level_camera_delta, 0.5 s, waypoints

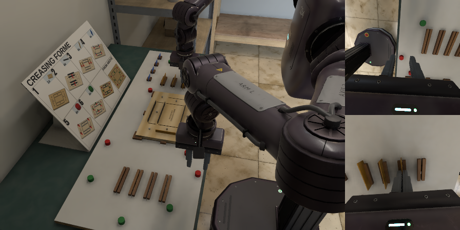R 46 693 968, 0 100 0, 97 0 -22, 1. L 64 597 458, 0 100 0, -98 0 22, 32. Base. Camera 733, 0 68 73, 100 0 0

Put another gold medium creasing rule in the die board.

R495460481500485500499 L500500500 B500500500
